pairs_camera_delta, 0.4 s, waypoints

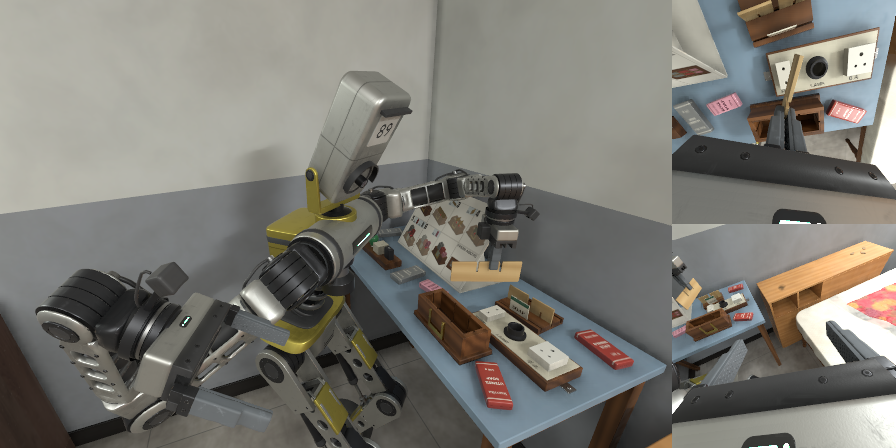R -76 168 359, 91 39 13, 0 32 -95, 110. L 409 104 814, 5 92 38, -9 39 -92, 3. Base. Camera 628, -5 -92 -38

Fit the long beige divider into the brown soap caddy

R: position x=+0 y=+0 z=+0 | L: position x=-54 y=+25 z=-12 rotation rx=+1.9 ry=+34.4 rz=+14.3 grip=-3 | base forward=+0 left=+0 turn_left=+0.0
